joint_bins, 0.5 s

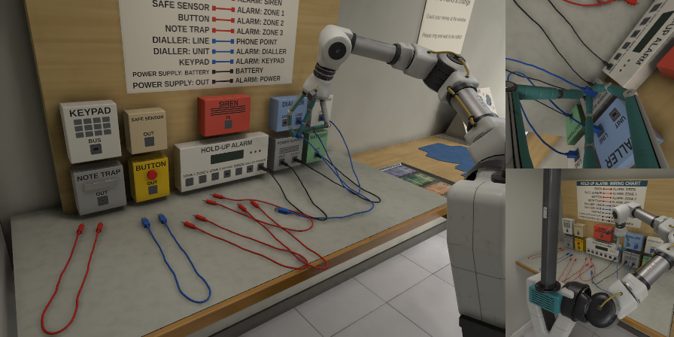R joints 139 36 -102 88 -78 88 -128, 658 -115 177, 34 -1 -94, 94 -3 34, 17, tips 0 -19 167, 12 6 201, -11 5 201. Torso joints 175. Base. Camera -26 717 495, 67 -63 -39, -67 -74 5

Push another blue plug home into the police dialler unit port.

126 123 126 108 126 131 124 3 128 128 128 128 128 128 128 128 128 128 128 128 128
